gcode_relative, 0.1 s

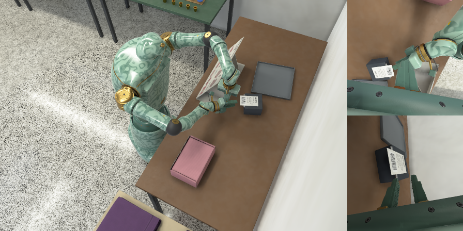R 593 146 128, 65 71 -28, 26 14 96, 26. L 578 48 306, 0 0 -100, -100 -1 0, 0. Base. Camera 872 -887 1715, -31 42 -85, 87 48 -7

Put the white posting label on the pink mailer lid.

T1 G91 G1 X-1.9 Y9.6 Z-10.2 A2.1 B-1.4 C3.5 S26.1
